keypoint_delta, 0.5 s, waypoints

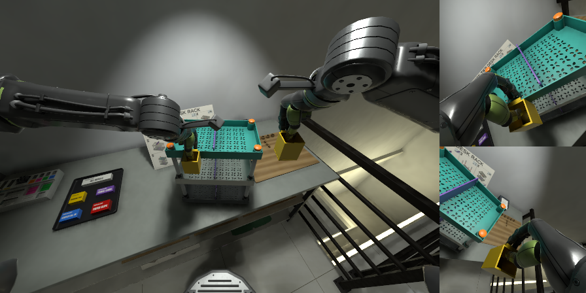R 182 242 314, 13 99 0, 0 0 100, 5, tips 15 36 124, 24 55 126, 6 56 125, -10 43 56, -22 42 51. L -92 336 340, 2 100 4, 3 3 -100, 28, tips 16 -25 124, 25 -67 125, 8 -68 125, -10 -41 62, -21 -40 56. Base. Head 0 43. Camera 687, 0 68 73, 100 0 0

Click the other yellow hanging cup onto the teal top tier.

R500500500501500504501500494t502517494i498490496m500493497r500500500l501500500 L498478500500501505500501496t499499500i500500500m499501500r500500503l501501503 B500500500 E501500
